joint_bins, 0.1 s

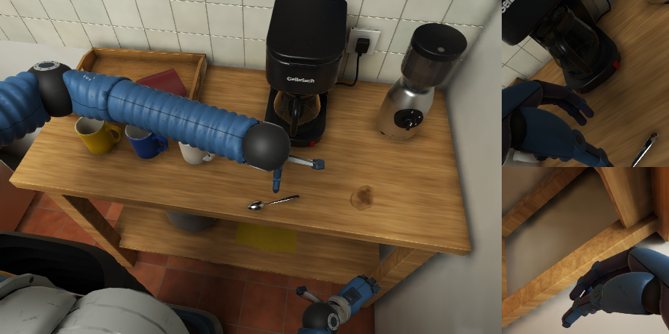R joints -35 12 22 111 -31 -36 54, 320 -635 614, 21 -37 -91, 70 -59 40, 15, tips 15 27 144, 23 56 142, 6 56 142, -11 57 138. L joints 71 -9 -91 98 39 -104 109, 479 -357 952, -7 -6 -100, -99 -13 7, 70, tips 15 1 143, 24 -85 142, 6 -84 142, -9 -31 70. Torso joints 474. Camera 29 -385 1667, 53 11 -84, 17 -99 -2

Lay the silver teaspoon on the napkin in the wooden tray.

128 128 128 128 128 128 128 32 128 128 128 128 128 128 128 128 128 128 128 128 125 125 127 124 126 125 135 127 128 126 129 128 131 128 128 131 128 128 128 128 128
